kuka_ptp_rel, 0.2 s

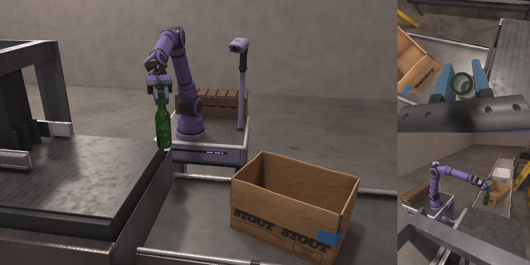R joints 16 19 20 84 30 27 -44, 975 -17 260, 78 33 -54, 40 -92 0, 28. Camera 2121 341 654, -90 -17 -41, -18 98 -1

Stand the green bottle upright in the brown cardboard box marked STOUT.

PTP_REL {A1 -3.06, A2 1.73, A3 2.07, A4 -2.14, A5 -0.98, A6 1.26, A7 -0.64}
GRIP(0.7)
